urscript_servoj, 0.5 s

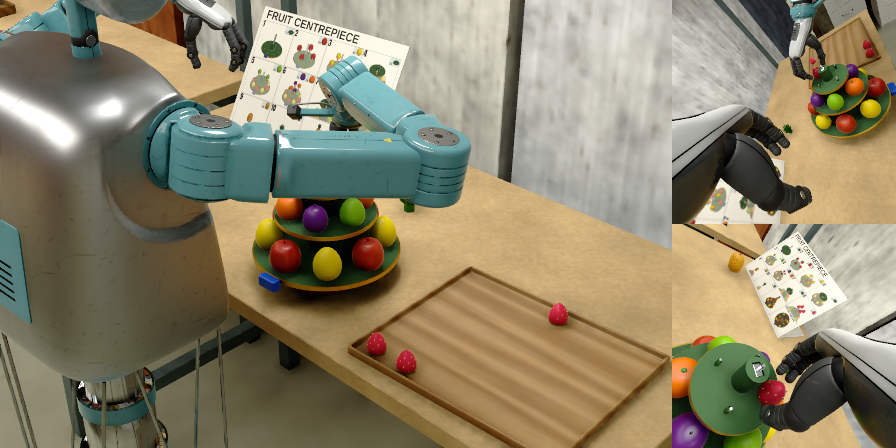R joints 82 40 -82 114 59 -64 41, 469 -81 1076, 0 0 -100, 80 60 0, 42, tips 15 18 124, 22 75 125, 4 75 125. L joints 65 54 -36 107 90 -87 -13, 458 239 1184, 0 0 -100, -53 85 0, 55, tips 15 -12 124, 21 -81 125, 4 -82 125. Torso joints 403. Base. Camera -697 -1176 1897, 62 60 -51, 69 -73 -2
servoj([1.4330, 0.7037, -1.4392, 1.9948, 1.0288, -1.1203, 0.7134]) # right
rq_move(143) # right
set_thumb([0.015, 0.018, 0.124]) # right
set_index([0.022, 0.075, 0.125]) # right
set_middle([0.004, 0.075, 0.125]) # right
servoj([1.1316, 0.9366, -0.6262, 1.8655, 1.5724, -1.5187, -0.2251]) # left
rq_move(108) # left
set_thumb([0.015, -0.012, 0.124]) # left
set_index([0.021, -0.081, 0.125]) # left
set_middle([0.004, -0.082, 0.125]) # left
set_torso([0.403])
set_base([0.000, 0.000, 0.0000])

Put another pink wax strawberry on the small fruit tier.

servoj([1.4259, 0.9700, -1.3846, 2.0942, 1.2203, -1.0430, 0.4328]) # right
set_middle([0.004, 0.076, 0.125]) # right
set_middle([0.004, -0.081, 0.125]) # left
